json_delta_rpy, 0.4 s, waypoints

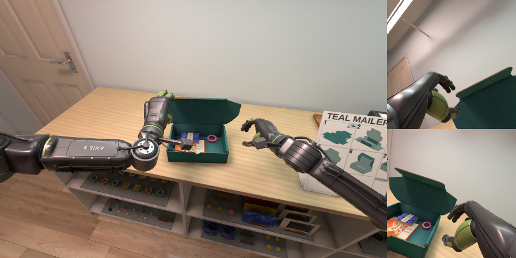R 555 -190 1025, 46 36 -81, 88 -11 46, 38, tips 15 20 124, 24 73 125, 6 74 125, -10 40 66, -21 39 59. L 598 78 1119, 85 -16 -51, -52 -4 -85, 39, tips 14 -20 124, 24 -74 125, 6 -75 125, -10 -40 66, -22 -39 59. Base. Head 0 41. Camera 107 -1 1453, 75 0 -66, 0 -100 0

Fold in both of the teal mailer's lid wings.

{"right": {"position": {"x": 68.4, "y": -27.1, "z": 53.6}, "rotation": {"roll": 3.8, "pitch": -1.0, "yaw": -0.4}, "grip": 0.41, "thumb": {"thumb_x": 0.1, "thumb_y": -0.6, "thumb_z": 0.0}, "index": {"index_x": 0.0, "index_y": 1.7, "index_z": 0.0}, "middle": {"middle_x": 0.0, "middle_y": 0.4, "middle_z": 0.0}, "ring": {"ring_x": 0.0, "ring_y": -0.1, "ring_z": 0.0}, "little": {"little_x": 0.1, "little_y": -0.3, "little_z": 0.0}}, "left": {"position": {"x": 6.2, "y": 67.1, "z": 4.2}, "rotation": {"roll": -7.8, "pitch": 14.1, "yaw": -6.4}, "thumb": {"thumb_x": 0.2, "thumb_y": -0.6, "thumb_z": 0.0}, "index": {"index_x": 0.0, "index_y": -0.5, "index_z": 0.0}, "ring": {"ring_x": 0.0, "ring_y": 0.0, "ring_z": 0.1}, "little": {"little_x": 0.2, "little_y": 0.0, "little_z": 0.0}}, "base": {"forward": -0.1, "left": 0.1, "turn_left": 0.0}, "head": {"pan": 0.1, "tilt": 0.0}}
